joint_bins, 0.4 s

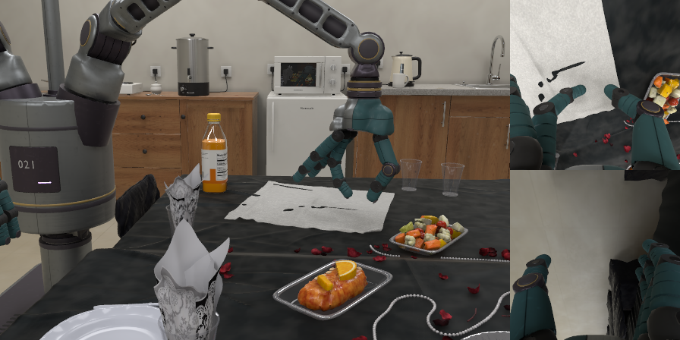R joints -20 63 5 76 -29 52 -48, 742 125 48, 0 0 -100, 0 100 0, 202, tips 0 -119 232, 37 116 235, 0 116 235, -37 116 235. L joints 39 50 -55 70 41 58 145, 333 949 35, 0 1 -100, 55 83 1, 41, tips 0 36 232, 37 -164 207, 0 -33 235, -37 -164 207. Torso joints 25. Camera 1581 776 364, -97 -7 -22, -8 100 0

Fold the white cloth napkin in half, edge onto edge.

128 128 128 128 128 128 128 255 128 128 128 128 128 128 128 128 128 128 128 128 131 141 122 106 135 141 179 53 128 128 128 128 128 128 128 128 128 128 128 128 128
